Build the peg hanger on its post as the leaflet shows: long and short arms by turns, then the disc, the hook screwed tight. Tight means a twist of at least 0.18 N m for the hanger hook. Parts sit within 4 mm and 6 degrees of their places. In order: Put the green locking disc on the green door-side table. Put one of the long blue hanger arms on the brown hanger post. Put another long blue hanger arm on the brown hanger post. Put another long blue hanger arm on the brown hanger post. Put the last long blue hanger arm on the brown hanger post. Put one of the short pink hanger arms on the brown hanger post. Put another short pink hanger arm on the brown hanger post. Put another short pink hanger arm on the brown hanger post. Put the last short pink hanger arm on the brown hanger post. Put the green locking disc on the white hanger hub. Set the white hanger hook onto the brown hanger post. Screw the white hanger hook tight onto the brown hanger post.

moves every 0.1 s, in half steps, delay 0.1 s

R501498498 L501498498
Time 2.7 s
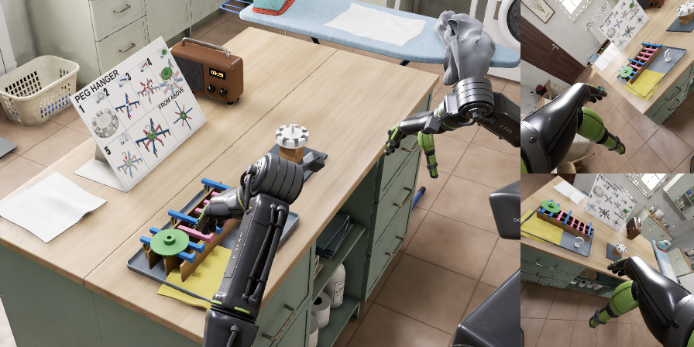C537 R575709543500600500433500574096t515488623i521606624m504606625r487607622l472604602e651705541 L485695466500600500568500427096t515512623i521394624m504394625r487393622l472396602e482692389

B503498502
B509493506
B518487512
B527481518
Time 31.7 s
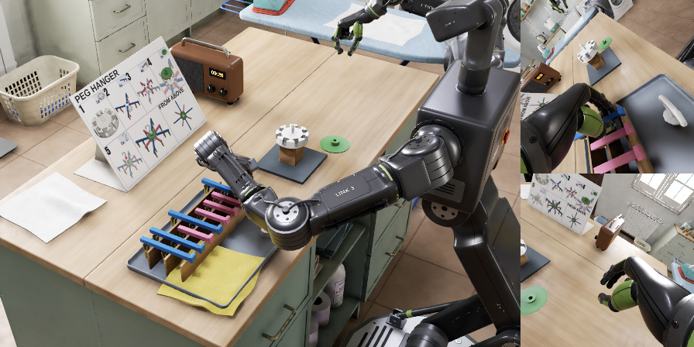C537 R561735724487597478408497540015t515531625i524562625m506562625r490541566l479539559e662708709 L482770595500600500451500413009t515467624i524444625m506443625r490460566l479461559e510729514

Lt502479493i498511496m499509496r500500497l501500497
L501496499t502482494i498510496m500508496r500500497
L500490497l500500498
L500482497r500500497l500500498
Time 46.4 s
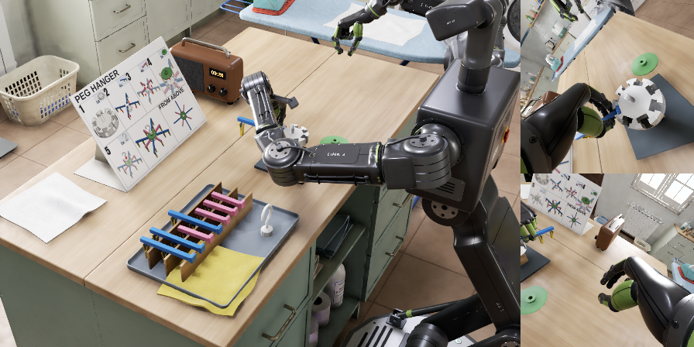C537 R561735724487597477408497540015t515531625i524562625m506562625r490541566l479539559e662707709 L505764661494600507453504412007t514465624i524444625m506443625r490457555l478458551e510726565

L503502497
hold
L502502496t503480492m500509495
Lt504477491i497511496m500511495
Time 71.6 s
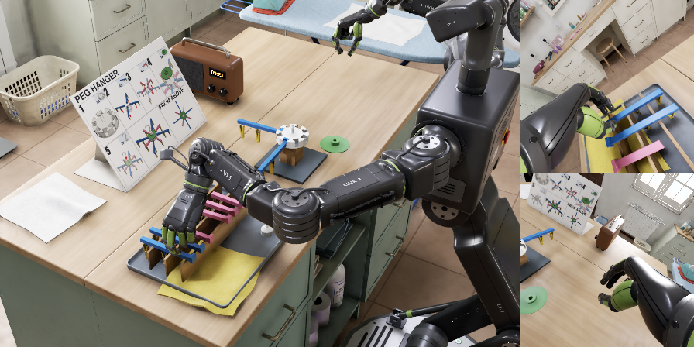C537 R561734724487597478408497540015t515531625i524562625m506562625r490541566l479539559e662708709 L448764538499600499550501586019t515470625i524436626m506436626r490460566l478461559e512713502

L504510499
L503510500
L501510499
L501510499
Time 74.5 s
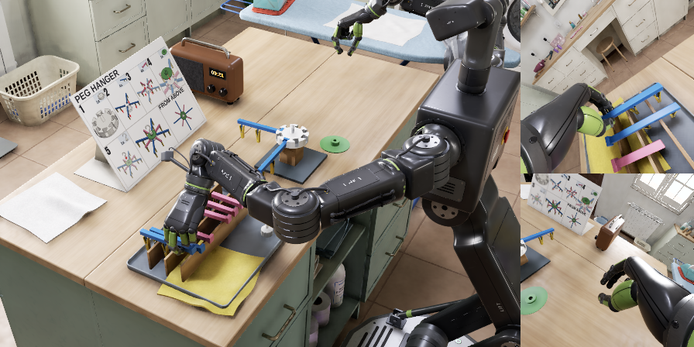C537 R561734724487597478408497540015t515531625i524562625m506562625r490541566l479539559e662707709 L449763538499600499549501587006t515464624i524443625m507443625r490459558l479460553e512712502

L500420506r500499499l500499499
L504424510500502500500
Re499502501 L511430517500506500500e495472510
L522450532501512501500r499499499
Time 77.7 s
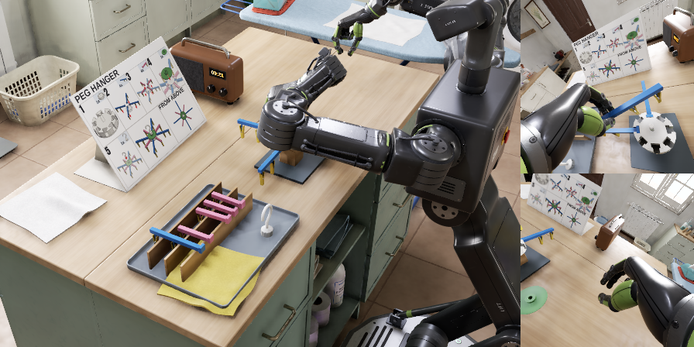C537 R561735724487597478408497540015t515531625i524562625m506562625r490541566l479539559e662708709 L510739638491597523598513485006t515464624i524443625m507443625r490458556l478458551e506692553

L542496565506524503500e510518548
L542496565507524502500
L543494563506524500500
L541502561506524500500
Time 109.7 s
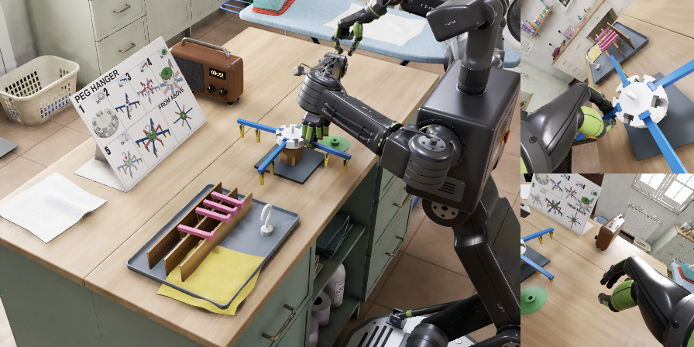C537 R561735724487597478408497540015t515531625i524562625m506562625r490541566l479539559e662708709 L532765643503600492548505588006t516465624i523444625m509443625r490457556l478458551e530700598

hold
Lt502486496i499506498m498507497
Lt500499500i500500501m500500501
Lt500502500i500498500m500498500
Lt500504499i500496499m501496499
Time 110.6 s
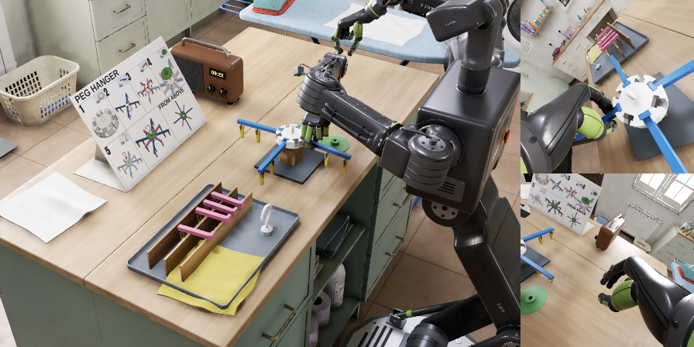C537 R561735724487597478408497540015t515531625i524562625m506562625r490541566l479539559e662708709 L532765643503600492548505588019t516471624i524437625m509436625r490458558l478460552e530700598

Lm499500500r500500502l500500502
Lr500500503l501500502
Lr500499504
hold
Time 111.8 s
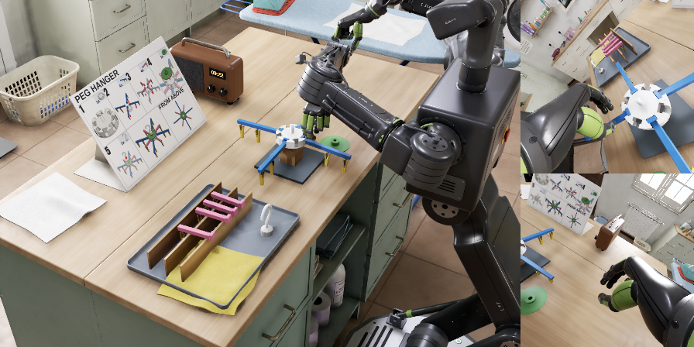C537 R561735724487597477408497540015t515531625i524562625m506562625r490541566l479539559e662707709 L532754643502600494549504587020t515471624i524436625m507436625r490460566l479461560e530692596

L489446483504524502500
L481472477501532501500e480482470
L477484475500534500500
L478492477500534500500e474498470
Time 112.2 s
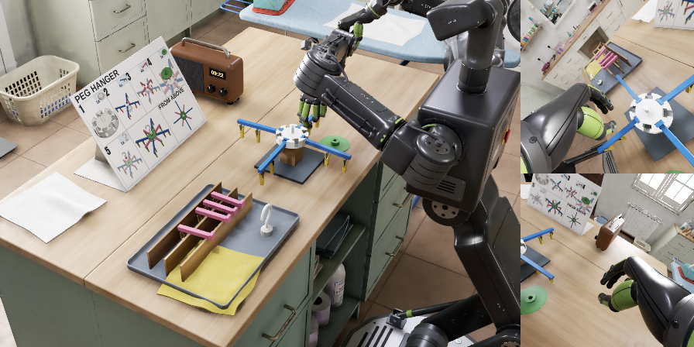C537 R561735724487597478408497540015t515531625i524562625m506562625r490541566l479539559e662708709 L529745640500600496565503576020t515471624i524436625m507436625r490460566l479461560e527683590

L478494477500534500500
L481498477500534500500
L482496475500534500500e483482467
L482496475500534500500
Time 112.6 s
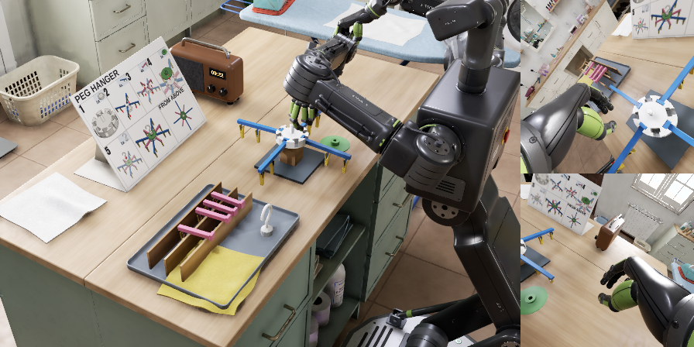C537 R561735724487597477408497540015t515531625i524562625m506562625r490541566l479539559e662708709 L525744635499600496582503557020t515471624i524436625m507436625r490460566l479461560e521682583

L481496477500534500500
L479498475500534500500
L479496475501532501500
L478496477501532501500
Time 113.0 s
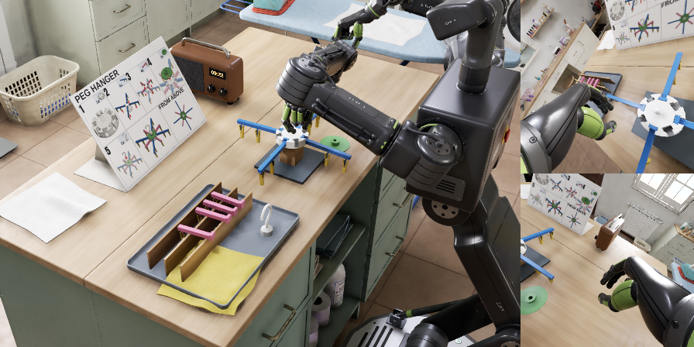C537 R561735724487597477408497540015t515531625i524562625m506562625r490541566l479539559e662707709 L520744631498600497594503534020t515471624i524436625m507436625r490460566l479461560e517679573

L477498478500534500500
L477498475500534500500
L480496473501534499500
L480496473501534499500e486494442
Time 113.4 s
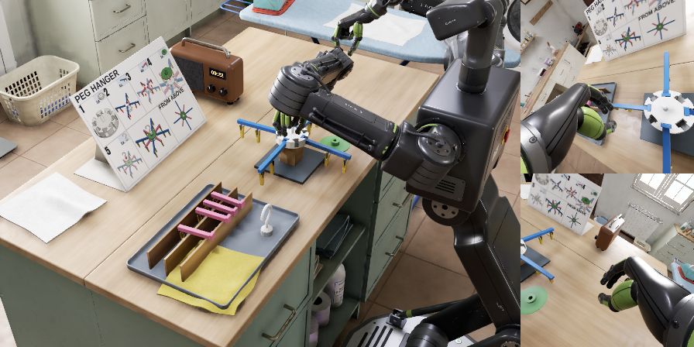C537 R561735724487597477408497540015t515531625i524562625m506562625r490541566l479539559e662707709 L515744626497600498600503509020t515471624i524436625m507436625r490460566l479461560e512678562

L480496473500534500500
L481496474500534500500
L479498475500534500500
L478498477500534500500
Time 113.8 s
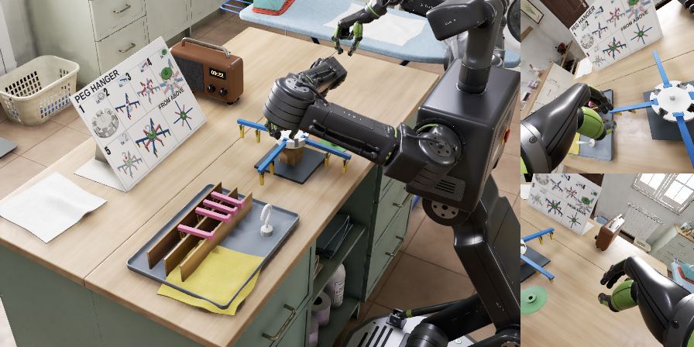C537 R561735724487597477408497540015t515531625i524562625m506562625r490541566l479539559e662707709 L511743621497600498599502483020t515471624i524436625m507436625r490460566l479461560e509677549

L478498477501534499500
L481498477501534499500
L481498477500532500500
L481498477500534500500
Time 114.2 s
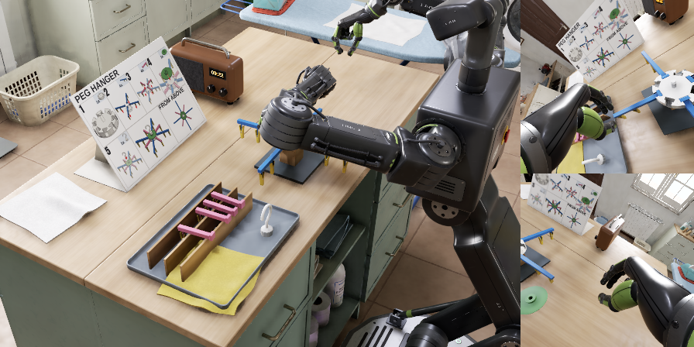C537 R561735724487597477408497540015t515531625i524562625m506562625r490541566l479539559e662707709 L506743616497600499591502458020t515471624i524436625m507436625r490460566l479461560e508680535

L481500477500534500500e504514441
L479502478501534499500
L481500480501534499500
L482498478500534500500
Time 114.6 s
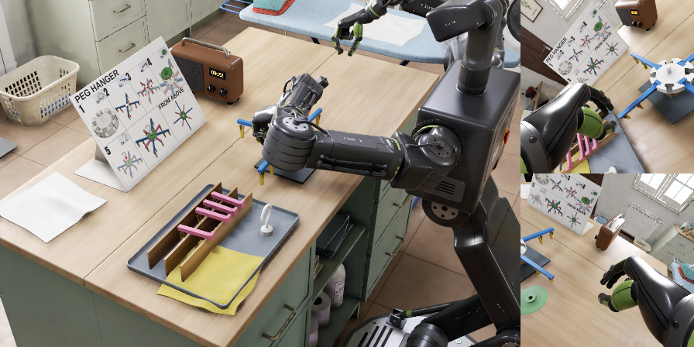C537 R561735724487597477408497540015t515531625i524562625m506562625r490541566l479539559e662708709 L502744612498600500577501436020t515471624i524436625m507436625r490460566l479461560e508684522

L481498477500534500500
L479498475501534499500
L479498475501534499500e511512459
L479500475500534500500
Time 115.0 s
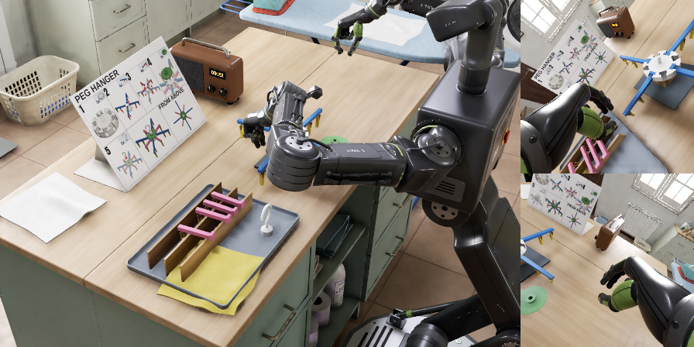C537 R561735724487597477408497540015t515531625i524562625m506562625r490541566l479539559e662708709 L497744608498600500558501419020t515471624i524436625m507436625r490460566l479461560e510688512

L479500475500534500500
L479500475500534500500
L479498475500534500500
L479498475500534500500
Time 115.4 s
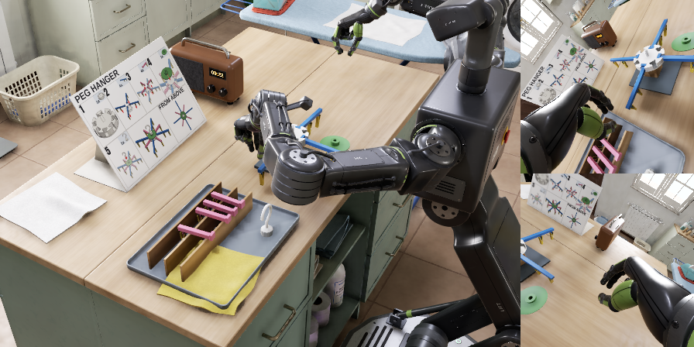C537 R561735724487597478408497540015t515531625i524562625m506562625r490541566l479539559e662708709 L492744603499600501536501407020t515471624i524436625m507436625r490460566l479461560e512691505

L478498477500534500500
L477496478500534500500
L478498480500536500500
L481498480500536500500
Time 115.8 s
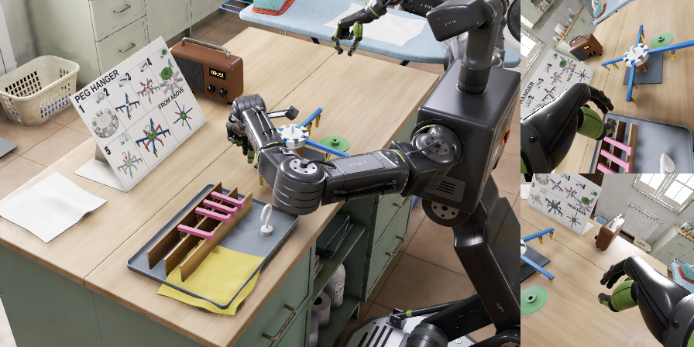C537 R561735724487597478408497540015t515531625i524562625m506562625r490541566l479539559e662708709 L487743598499600501511501401020t515471624i524436625m507436625r490460566l479461560e513695503

L479498478500534500500e495504510
L479498478499534501500
L479496478499534501500
L482500478499534499500
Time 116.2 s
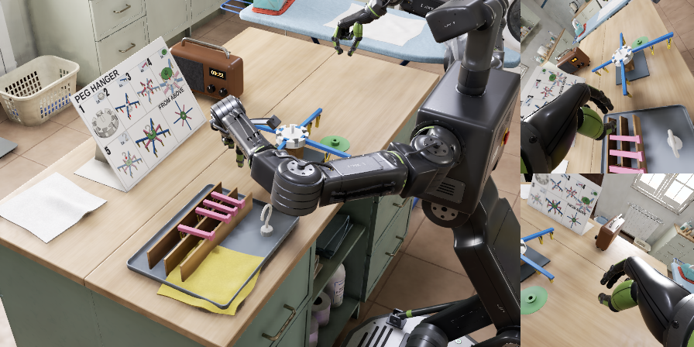C537 R561734724487597478408497540015t515531625i524562625m506562625r490541566l479539559e662708709 L483743594499600501485501401020t515471624i524436625m507436625r490460566l479461560e512697504

L481506477500534500500
L481516477500536500500
L481524477500536500500
L484538480500528500500
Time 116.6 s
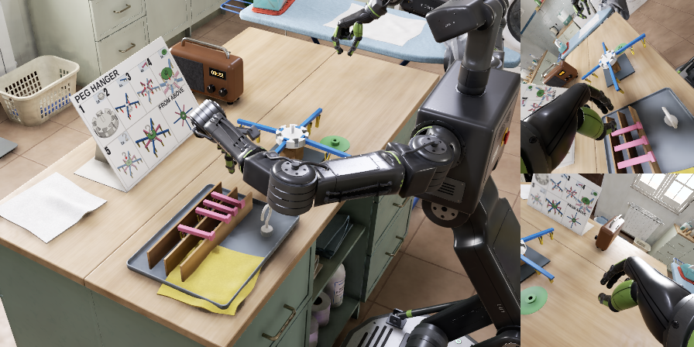C537 R561734724487597478408497540015t515531625i524562625m506562625r490541566l479539559e662708709 L478746589500600501460501408020t515471624i524436625m507436625r490460566l479461560e510699508

L489558486499518501500
L495564491499510501500e494518511
L499554496
L501538499500500500500
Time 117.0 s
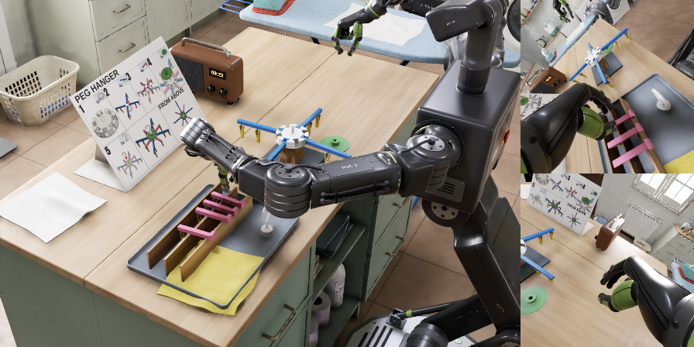C537 R561734724487597478408497540015t515531625i524562625m506562625r490541566l479539559e662708709 L476758587500600500449500414020t515471624i524436625m507436625r490460566l479461560e508704511

L503526497
L500510497
hold
hold
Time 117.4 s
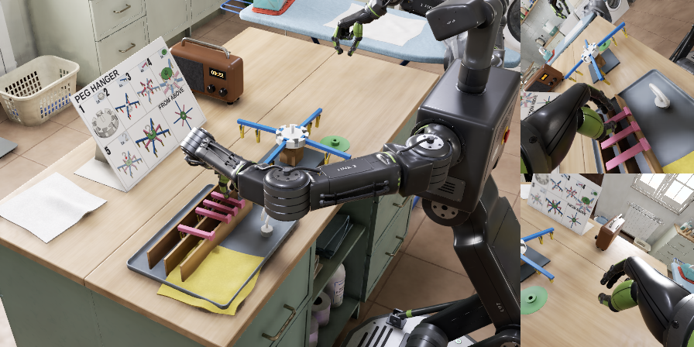C537 R561735724487597478408497540015t515531625i524562625m506562625r490541566l479539559e662707709 L476763587500600500449500414020t515471624i524436625m507436625r490460566l479461560e508706511

L501498499
hold
hold
hold
L503498500
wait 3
L503500497
L503506497
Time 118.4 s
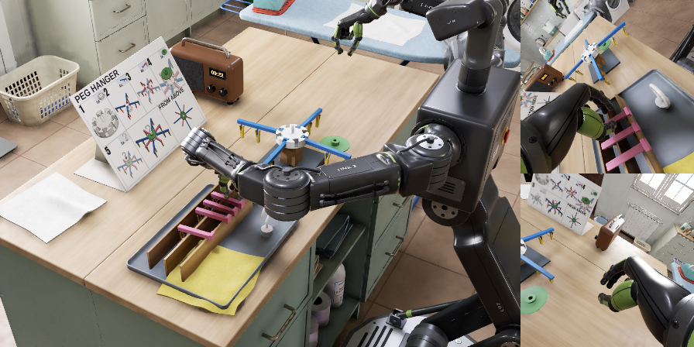C537 R561735724487597478408497540015t515531625i524562625m506562625r490541566l479539559e662707709 L476763587500600500449500414020t515471624i524436625m507436625r490460566l479461560e508706511

L502508496
L502508496500502500500
L503510497
L501512499
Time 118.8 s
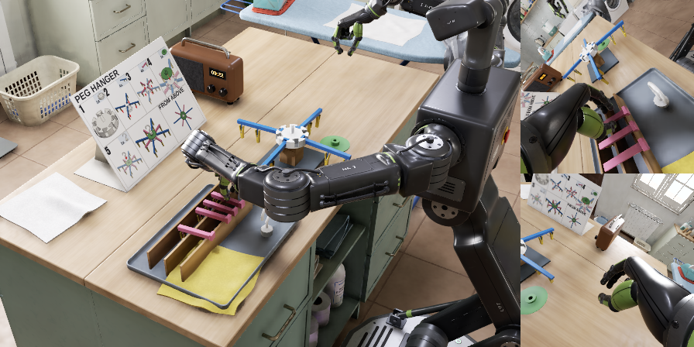C537 R561735724487597478408497540015t515531625i524562625m506562625r490541566l479539559e662707709 L476765587500600500448500415020t515471624i524436625m507436625r490460566l479461560e508707511

L501512499
L501510499
L503508497
L500508497
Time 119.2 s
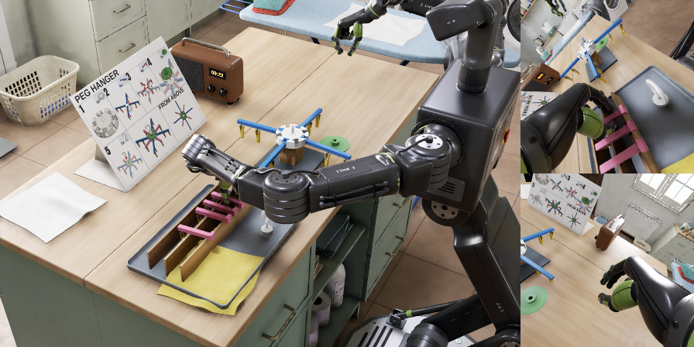C537 R561735724487597478408497540015t515531625i524562625m506562625r490541566l479539559e662707709 L476768587500600500448500415020t515471624i524436625m507436625r490460566l479461560e508708512

L500510497
L500510500
L500508500
L501504499
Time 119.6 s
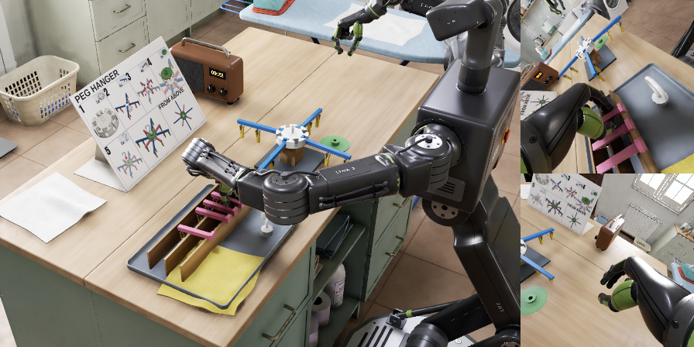C537 R561735724487597478408497540015t515531625i524562625m506562625r490541566l479539559e662707709 L476771587500600500448500415020t515471624i524436625m507436625r490460566l479461560e508709512

hold
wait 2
Lt500496500i500504500m499505500
hold
Lt500496500i500504500m500505500
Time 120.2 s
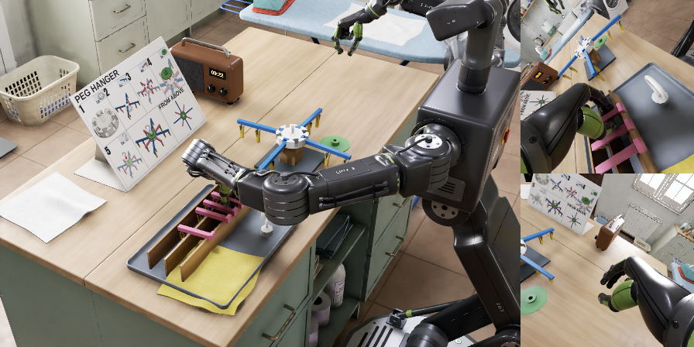C537 R561735724487597478408497540015t515531625i524562625m506562625r490541566l479539559e662707709 L476771587500600500448500415019t515470624i524437625m507437625r490460566l479461560e508710512

Lt500496500i500505500m500505500
Lm500505500
Lt500501500i500505500m500501500
Lt501495498i499502499m500502498
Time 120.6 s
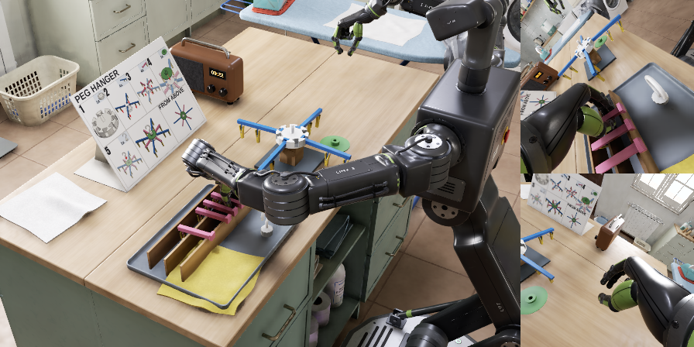C537 R561735724487597478408497540015t515531625i524562625m506562625r490541566l479539559e662707709 L476771587500600500448500415010t515467624i524442626m506442626r490460566l479461560e508710512

Lt502483494i498506497m500507496r500500497l500500498
Lt503473489i498510495m499512494
Lt503473489i498512495m499512494r500500497l501500497
Li498513495r500500497
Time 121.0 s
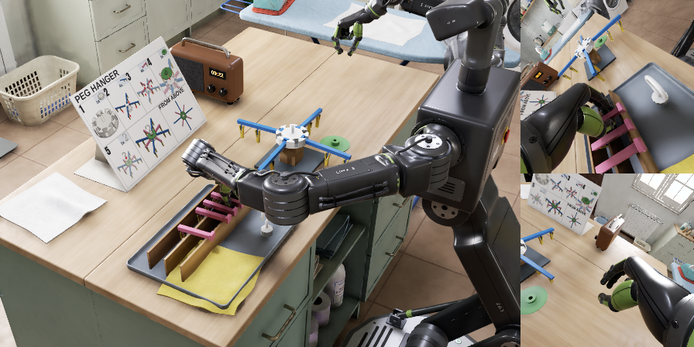C537 R561735724487597478408497540015t515531625i524562625m506562625r490541566l479539559e662707709 L476771587500600500448500415007t515465624i523443625m507443625r490460565l479461559e508710512

L501494499m499513494r500500497l501499498
L501488499r500500497l500500498
L501476499r500500497l500500498
L503462497
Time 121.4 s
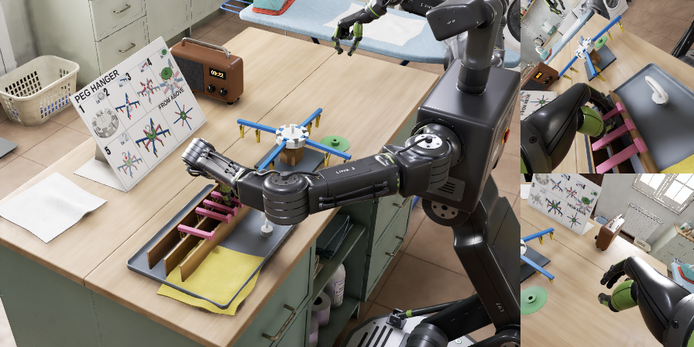C537 R561735724487597478408497540015t515531625i524562625m506562625r490541566l479539559e662707709 L476770587500600500448500415006t515464624i524443625m506443625r490460561l479460555e508709512

Re499502501 L504446499r500499497l500499498e500474497
L504432499
L504422502500498500500
L504424504r499499499l500499498
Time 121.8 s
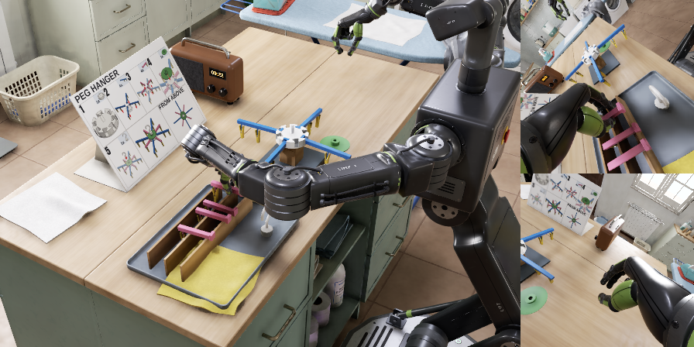C537 R561734724487597478408497540015t515531625i524562625m506562625r490541566l479539559e662708709 L477759587500600500448500415006t515464624i524443625m506443625r491459558l479460553e508705511

L511438523500492503500
L521458549500482506500e498472513
L531476567500474508500t502475489r500499499
L533490570498472510500
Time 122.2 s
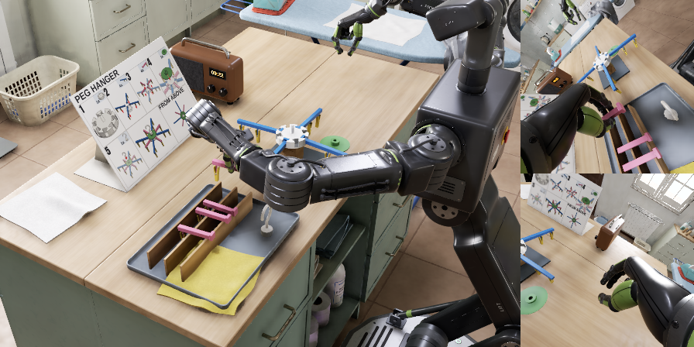C537 R561735724487597478408497540015t515531625i524562625m506562625r490541566l479539559e662708709 L479746593498600500454499411006t515464624i524443625m506443625r490458557l478459551e508699512

L533496567497472511500
L533498567497472511500
L532498569498472510500e495466541
L532498569498472510500
